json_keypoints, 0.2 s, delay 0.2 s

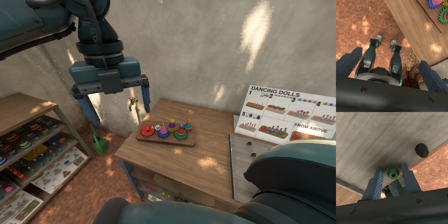R 79 -409 24, -5 19 -98, -96 -26 0, 36. L 352 -14 377, 0 0 -100, 0 -100 0, 110. Base. Camera 109 -33 551, 72 -30 -62, -39 -92 0
{"right": {"points": [85.4, -431.7, 141.7, 106.7, -401.7, 24.1, 52.2, -416.5, 24.0]}, "left": {"points": [352.1, -14.1, 496.5, 352.1, -79.1, 376.5, 352.0, 50.9, 376.5]}, "base": [0.0, 0.0, 0.000]}

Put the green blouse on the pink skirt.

{"right": {"points": [85.1, -432.6, 141.9, 102.9, -403.7, 24.1, 55.3, -416.6, 24.1]}}
